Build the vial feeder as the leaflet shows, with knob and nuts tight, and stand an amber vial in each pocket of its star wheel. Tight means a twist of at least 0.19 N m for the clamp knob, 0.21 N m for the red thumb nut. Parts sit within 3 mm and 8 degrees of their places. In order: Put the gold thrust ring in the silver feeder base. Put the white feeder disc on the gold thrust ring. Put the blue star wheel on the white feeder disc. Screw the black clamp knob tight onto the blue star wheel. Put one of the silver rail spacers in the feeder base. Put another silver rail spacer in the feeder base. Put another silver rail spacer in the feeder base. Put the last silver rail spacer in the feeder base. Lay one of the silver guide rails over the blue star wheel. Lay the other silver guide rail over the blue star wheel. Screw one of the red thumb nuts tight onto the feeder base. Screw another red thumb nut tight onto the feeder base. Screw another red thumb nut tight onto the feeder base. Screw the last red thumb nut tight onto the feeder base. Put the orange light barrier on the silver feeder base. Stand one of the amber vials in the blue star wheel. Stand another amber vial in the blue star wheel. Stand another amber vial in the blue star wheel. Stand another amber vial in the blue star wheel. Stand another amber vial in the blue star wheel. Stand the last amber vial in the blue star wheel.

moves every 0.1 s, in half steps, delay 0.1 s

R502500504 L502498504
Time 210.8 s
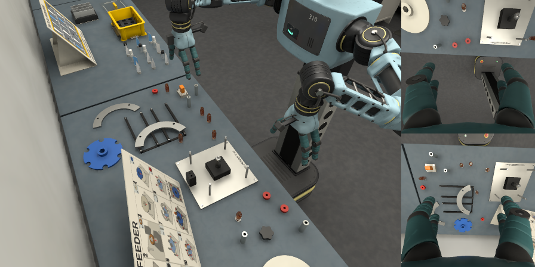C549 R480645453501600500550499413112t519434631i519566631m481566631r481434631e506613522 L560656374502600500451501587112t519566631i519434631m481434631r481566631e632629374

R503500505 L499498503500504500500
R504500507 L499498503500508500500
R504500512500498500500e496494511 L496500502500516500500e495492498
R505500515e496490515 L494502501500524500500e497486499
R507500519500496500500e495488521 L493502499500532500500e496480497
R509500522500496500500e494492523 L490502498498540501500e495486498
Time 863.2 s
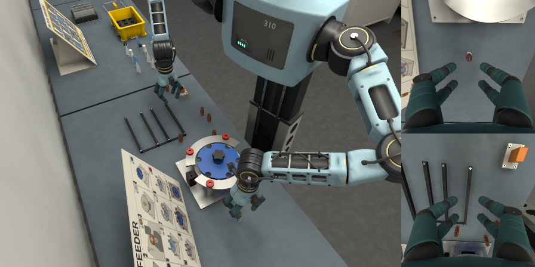C549 R461699474500600501584499555035t519474631i519526631m481525631r481474631e458593532 L526699346500600499589501545040t519528631i519471631m481472631r481528631e597617333

R539508617500512500500
R560508613500510500500
R568514603502510499500
R565520588502508499500
R550530564502506499500
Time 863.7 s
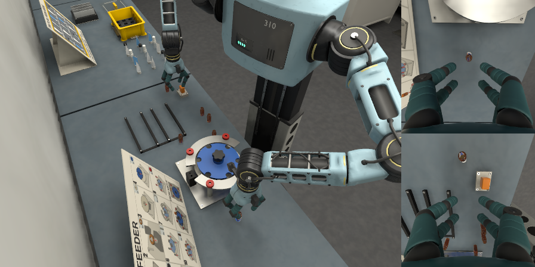C549 R469701496500600501587499549035t519474631i519526631m481525631r481474631e469580538 L526699346500600498589501545040t519528631i519471631m481472631r481528631e597617333

R535534543
R521532523
R512526514
hold
hold
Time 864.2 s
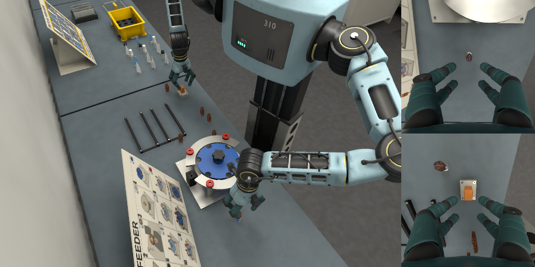C549 R474707503501600501588499547035t519474631i519526631m481525631r481474631e470582539 L526699346500600498589501545040t519528631i519471631m481472631r481528631e597617333

R504502500
hold
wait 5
R504498500
hold
hold
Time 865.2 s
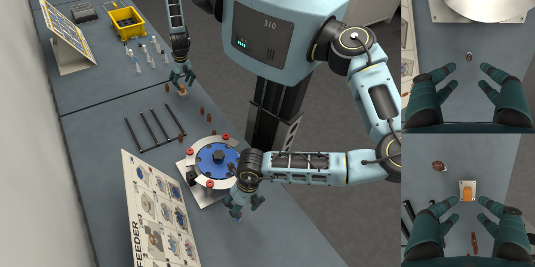C549 R475707503501600502588499547035t519474631i519526631m481525631r481474631e469583539 L526699346500600498589501545040t519528631i519471631m481472631r481528631e597617333

hold
R502510499498502501500
R501520497499502503500
R502530499
R503532501
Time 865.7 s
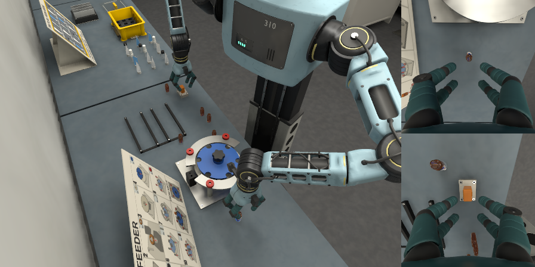C549 R475709503500600501589499546035t519474631i519526631m481525631r481474631e469584539 L526699346500600498589501545040t519528631i519471631m481472631r481528631e597617333

R503528501
R502522499
R502516499
R500512500
hold
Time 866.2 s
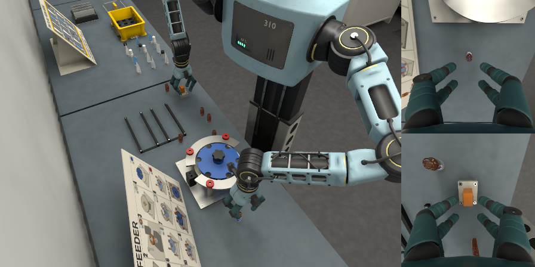C549 R475714503500600501589500546035t519474631i519526631m481525631r481474631e466590538 L526699346500600498589501545040t519528631i519471631m481472631r481528631e597617333

hold
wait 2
R504500498t500505500i500496500m500496500r500504500
hold
Rt500505500i500496500m500496500r500504500
Rt500505500i500496500m500496500r500504500
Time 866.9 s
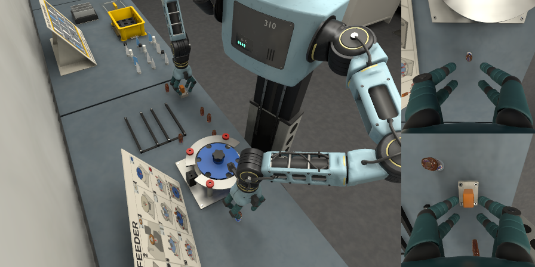C549 R475715503500600501589500546030t519478631i519524631m481523631r481476631e465591537 L526699346500600498589501545040t519528631i519471631m481472631r481528631e597617333

R503500501t500505500i500496500m500496500r500504500
Rt500505500i500496500m500496500r500504500
Rt500505500i500496500m500496500r500504500
Rt500505500i500496500m500496500r500504500
Rt500505500i500496500m500496500r500504500
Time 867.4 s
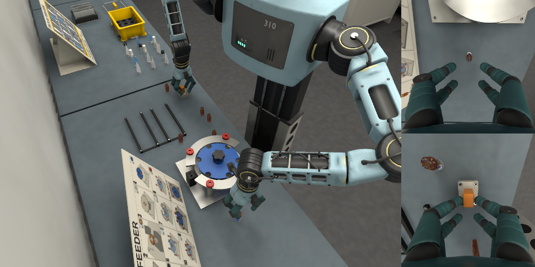C549 R475715503500600501589500546017t519485631i519518631m481518631r481482631e465591537 L526699346500600498589501545040t519528631i519471631m481472631r481528631e597617333

Rt500499500i500501500m500496500r500504500
Rm500496500r500504500
Rt500499499m500496500r500504500
Rm500496501r500501501
Rt500507498i500491497m500493497r500507497
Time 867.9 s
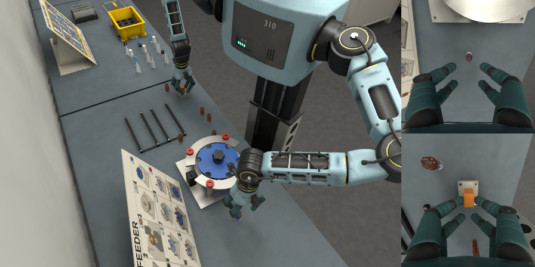C549 R475715503500600501589500546017t519485631i519519631m481512631r481487631e465591537 L526699346500600498589501545040t519528631i519471631m481472631r481528631e597617333

Rt500513495i500481493m500485492r500516492
Rt500518492i500474488m500478487r500523487
Rm500483490r500518490
Ri500475488
Rm500484491
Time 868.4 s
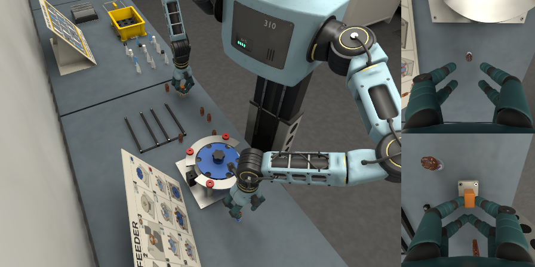C549 R475715503500600501589500546012t519488630i519516630m481505628r481494628e465591537 L526699346500600498589501545040t519528631i519471631m481472631r481528631e597617333

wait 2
R503496501
R503494501
R503492501
R502490499
R502488499
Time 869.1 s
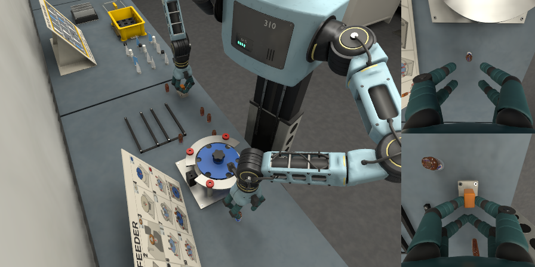C549 R475714503500600501589500546012t519488630i519516630m481505628r481494628e465590537 L526699346500600498589501545040t519528631i519471631m481472631r481528631e597617333

R503486501
R503484501
R503484501
R501482502
R501482502
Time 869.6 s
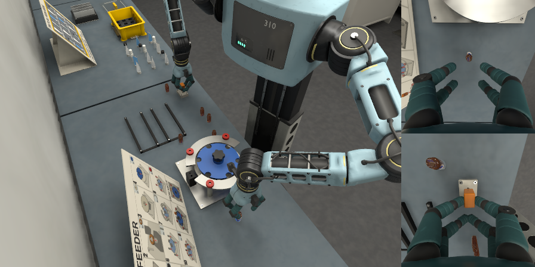C549 R475712502500600501589500546012t519488630i519516630m481505628r481494628e467588538 L526699346500600498589501545040t519528631i519471631m481472631r481528631e597617333

R503482501
R503484501
R503486501
hold
hold
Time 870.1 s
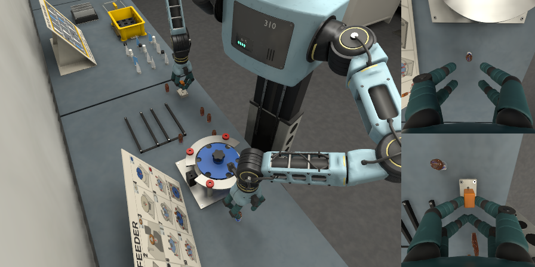C549 R475708503500600501589500546012t519488630i519516630m481505628r481494628e469585539 L526699346500600498589501545040t519528631i519471631m481472631r481528631e597617333

hold
hold
R491492496
R477484489
R457472477
R443466462
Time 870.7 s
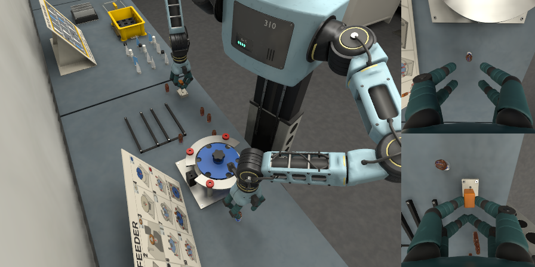C549 R473707502500600501589500546012t519488630i519516630m481505628r481494628e469584539 L526699346500600498589501545040t519528631i519471631m481472631r481528631e597617333

R434466437
R433472413500500500500
R437476388
R440480378501500497500
R442480372
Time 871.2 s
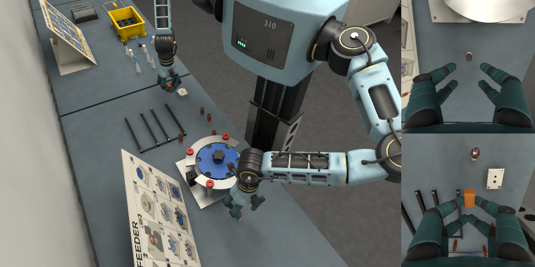C549 R461702490500600502589499546012t519488630i519516630m481505628r481494628e465585536 L526699346500600498589501545040t519528631i519471631m481472631r481528631e597617333

R448480370
R463480369
R482480366
R506484369500500500500
R525486371
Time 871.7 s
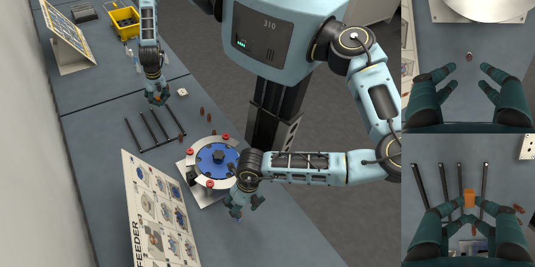C549 R451698461502600502589497546012t519488630i519516630m481505628r481494628e453598528 L526699346500600498589501545040t519528631i519471631m481472631r481528631e597617333

R537488369502500499500
R542486367e450570388
R545486363
R544484361
R547482362
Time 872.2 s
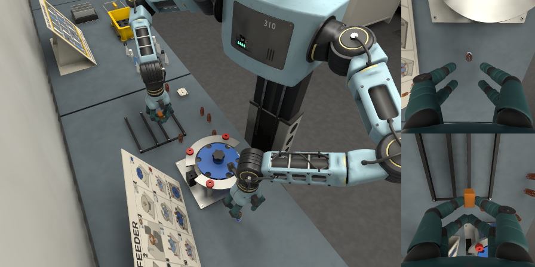C549 R458696435502600504589496546012t519488630i519516630m481505628r481494628e443613509 L526699346500600498589501545040t519528631i519471631m481472631r481528631e597617333

R550478365499500498500
R559484369
R566490373
R571498374e518534359
R571502374
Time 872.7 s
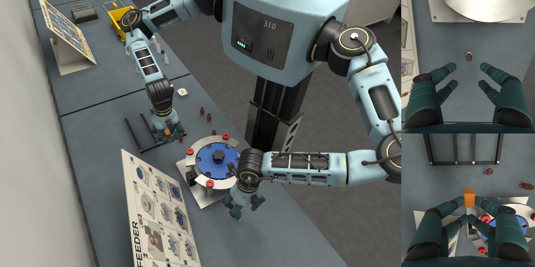C549 R468693409503600504589495546012t519488630i519516630m481505628r481494628e440623482 L526699346500600498589501546040t519528631i519471631m481472631r481528631e597617333

R575500377
R576498383
R574498393t500515494i500474488
R567504406
R552514429
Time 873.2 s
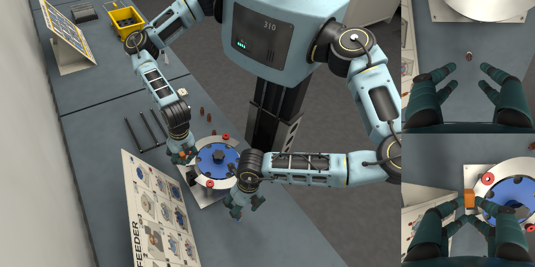C549 R482693385503600505589495546012t519488630i519516630m481505628r481494628e447628456 L526699346500600498589501546040t519528631i519471631m481472631r481528631e598617333

R536524455
R520528477
R507528492
hold
R499510503
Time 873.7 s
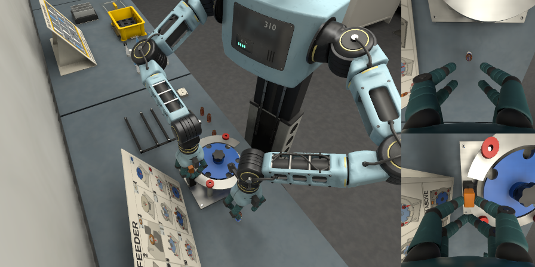C549 R488698377503600504589495546012t519488630i519516631m481505628r481494628e454630446 L526699346500600499589501546040t519528631i519471631m481472631r481528631e598617333

hold
hold
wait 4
R498498505
hold
hold
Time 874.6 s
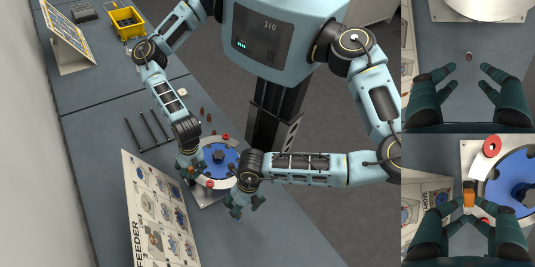C549 R488699377503600503589496546012t519488630i519516631m481505628r481494628e455631446 L526699346500600499589501545040t519528631i519471631m481472631r481528631e598617333

hold
hold
R499502503
R501506502
R502508504
R502506504
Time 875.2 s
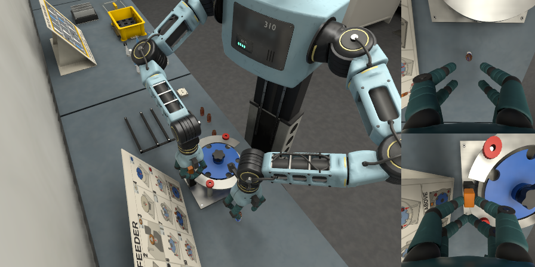C549 R487699377503600503589496546012t519488630i519516631m481505628r481494628e454631446 L526699346500600499589501545040t519528631i519471631m481472631r481528631e598617333

hold
hold
R500500504
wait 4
R501500502
R502502504
R504504503
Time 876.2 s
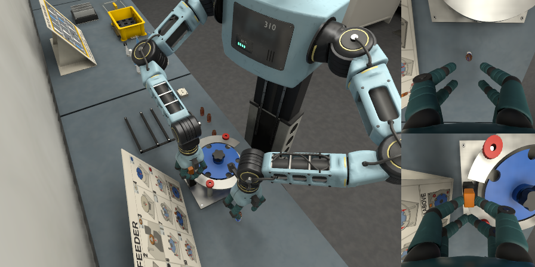C549 R487700377503600503589496546012t519488630i519516631m481505628r481494628e455631447 L526699346500600499589501545040t519528631i519471631m481472631r481528631e598617333

R501504502
R501504502
R499504503
R502506504
R502506504
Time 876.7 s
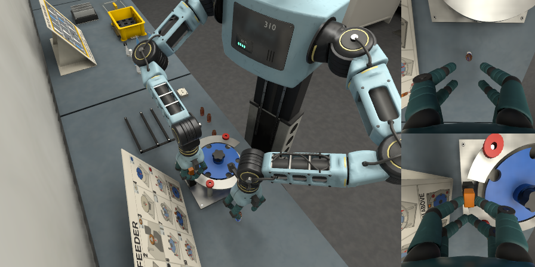C549 R488701377503600504589496546012t519488630i519516631m481505628r481494628e455632446 L526699346500600499589501545040t519528631i519471631m481472631r481528631e598617333

R502508504
R501508502
R502510504
R499498503
hold
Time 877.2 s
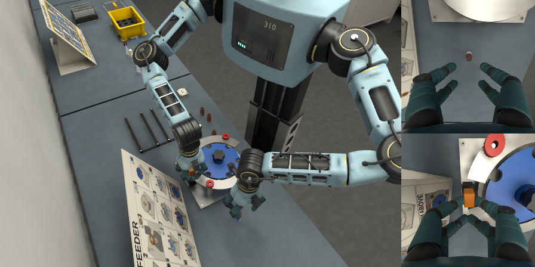C549 R488702377503600504589496546011t519488630i519516631m481505628r481494628e455632446 L526699346500600499589501545040t519528631i519471631m481472631r481528631e598617333

R499494503500500500500
hold
hold
hold
Rt500518491i500471484m500480488r500520488
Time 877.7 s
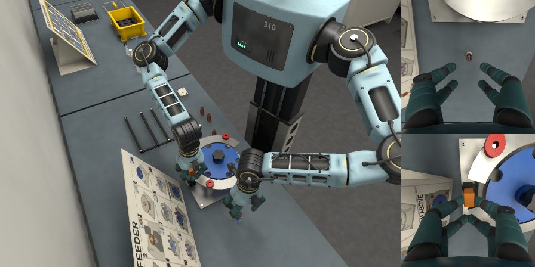C549 R488702377503600504589496546012t519488630i519516631m481505628r481494628e455632446 L526699346500600499589501545040t519528631i519471631m481472631r481528631e598617333

R499498503t500520489i500468481m500477485r500523485
R499502503t500521489i500467480m500476484r500524484
hold
R499504503i500466480
R499506503
R500508504
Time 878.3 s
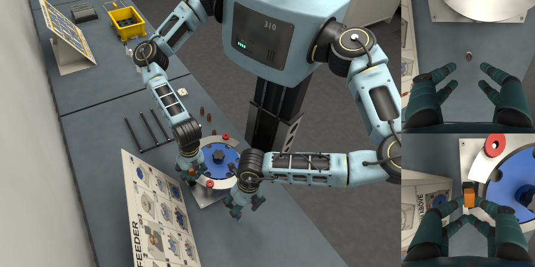C549 R488702377503600504589496546011t519489630i519516631m481505628r481495628e455632446 L526699346500600499589501545040t519528631i519471631m481472631r481528631e598617333

R500508504
R500510504
R500512504
R500512504500500500500
R500512504
